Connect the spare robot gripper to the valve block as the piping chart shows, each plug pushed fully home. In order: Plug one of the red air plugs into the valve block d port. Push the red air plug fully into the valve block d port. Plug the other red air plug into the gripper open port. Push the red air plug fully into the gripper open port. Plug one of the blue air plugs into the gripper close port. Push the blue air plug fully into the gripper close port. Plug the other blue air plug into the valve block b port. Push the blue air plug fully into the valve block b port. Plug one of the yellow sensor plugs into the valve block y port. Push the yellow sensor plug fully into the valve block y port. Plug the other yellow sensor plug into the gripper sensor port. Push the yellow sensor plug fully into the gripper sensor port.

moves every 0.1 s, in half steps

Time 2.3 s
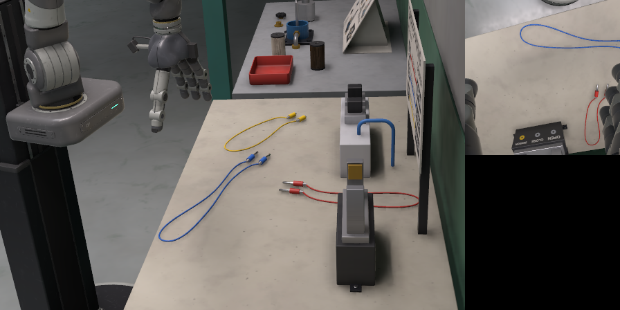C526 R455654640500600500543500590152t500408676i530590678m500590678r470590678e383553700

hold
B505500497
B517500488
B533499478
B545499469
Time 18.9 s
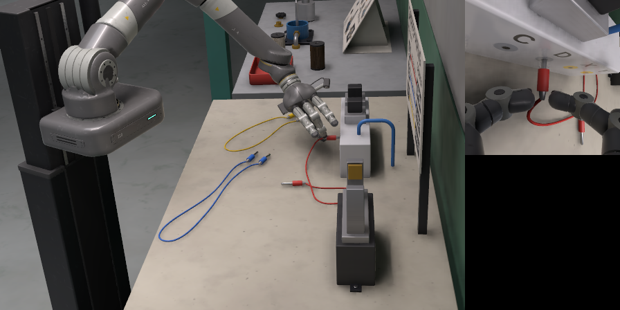C526 R546721724542564436490433426014t500479658i530605671m500517660r470606671e445608769

Rt500506500i500520486m500495500
R503502499t500505500m500495500
R503498499t500504500m500500499
R506498497m500500499
R511500497t500504499
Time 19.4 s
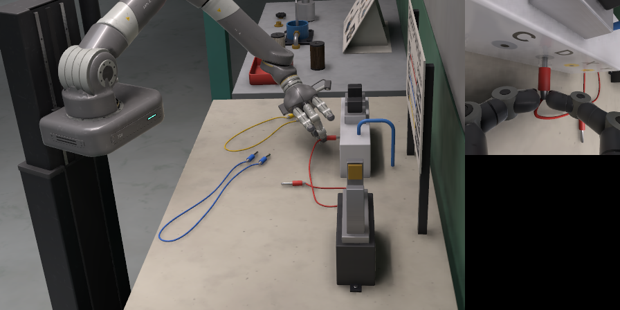C526 R546722723541564435490433427006t500485658i530624657m500514660r470624657e447609768

R515498497t500500499m500497499
R518498496t500506496i500495504m500486493r500496504
R521498495t500512492i500493506m500477486r500493506
R525500495t500516490i500492506m500473482r500493506
R528500494i500492506r500492506
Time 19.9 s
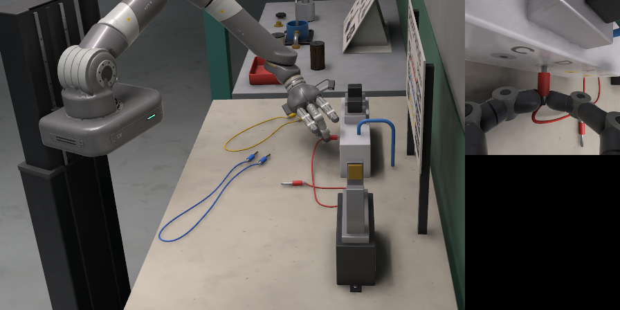C526 R549722723540564435489433427005t500486657i530618662m500514660r470619662e449610768

R522500496i500492506m500473482r500492506
R513498498i500492505r500492506
R505498498i500492505r500492505
R503498499i500492505r500492505
Ri500492505r500494504
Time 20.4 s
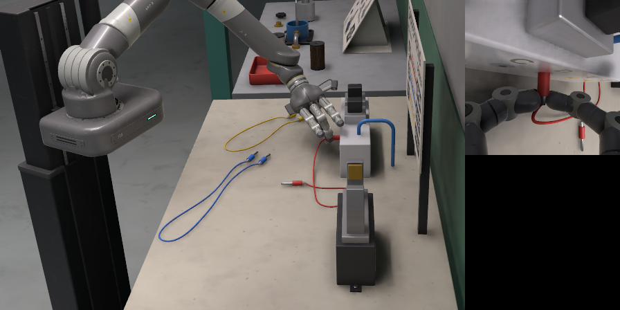C526 R550722722541564435489433427005t500486658i530606670m500514660r470606671e450610767

Rt500516489i500492505m500473481r500494504
Rt500517489i500492504r500496502
Ri500494503r500499500
R501498498
R498498499i500498501m500472481r500498501
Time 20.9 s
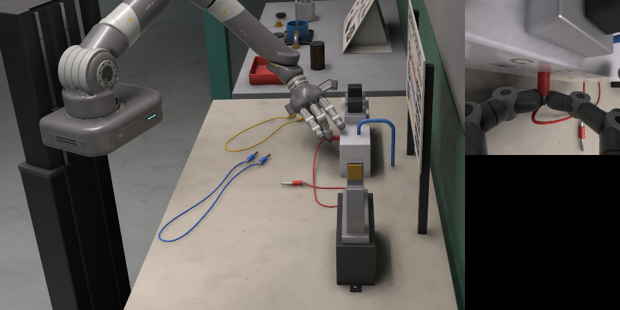C526 R550722722541564435489433427004t500486658i530596676m500513660r470602673e450610767

R496498500t500516490i500499500m500474482r500498501
Rt500509494i500509495m500483489r500506496
R498500499t500498499i500520488m500498497r500515490
R497500501t500491501i500526483m500507499r500516489
R496498503t500491501m500509500r500516489
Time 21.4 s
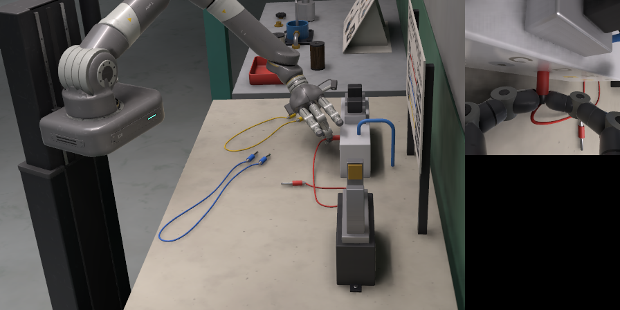C526 R550722722541564435489433427008t500483658i530613666m500514659r470613666e449610767

R494496503t500492500i500512491m500509501r500511492
R491490509t500497500m500504501r500507494
R482478522m500501500
R473466533501498503500m500499500
R464460538500496504500r500504496
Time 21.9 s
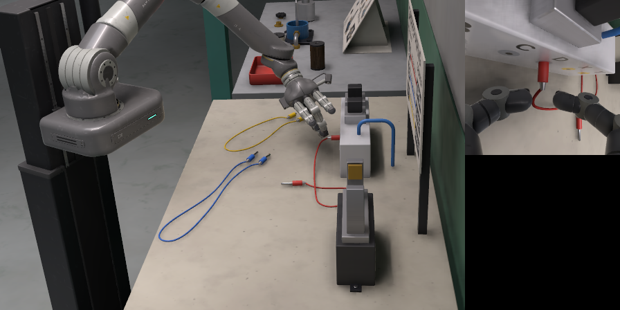C526 R547718726541565436490433426022t500476658i530625657m500522660r470622660e445605768

R459458531498492512500
R457460513497484528500
R456464493498474542500
R457468475498464551500
R456470468500456556500
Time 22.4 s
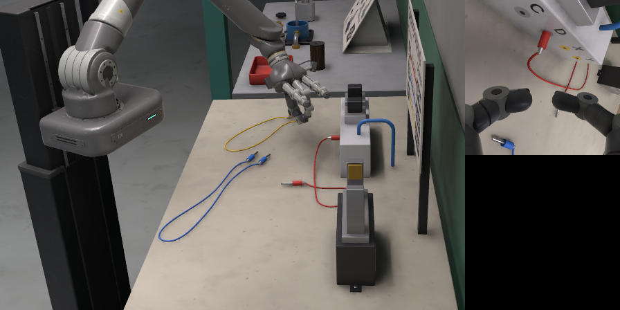C526 R534707729534574442525433430021t500476658i530625657m500521660r470622659e440587757

R457472466502454557500
R460474465504452556500
R464478465506450553500
R468480465508450549500
R473484465511450549500
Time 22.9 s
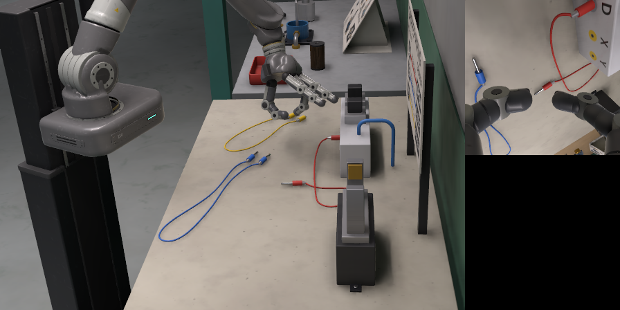C526 R523701720517588456581462456021t500476658i530625657m500521660r470622659e442571732

R477486466512450547500
R482490466514450541500
R485494465517450541500
R490496463518448539500
R495500461520448535500
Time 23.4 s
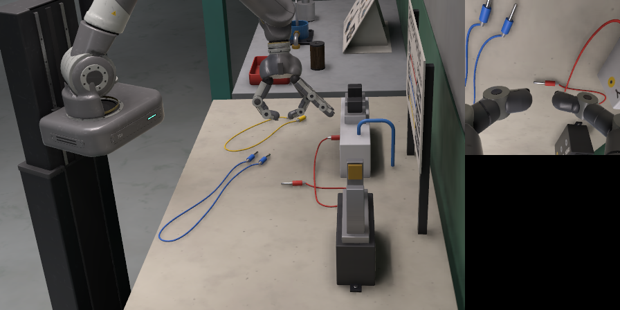C526 R518698711498596471600502501021t500476658i530625657m500521660r470622659e446567714

R498504461523446534500
R503508461525444534500
R508512459529444531500
R512514459530446529500
R515516458532444526500
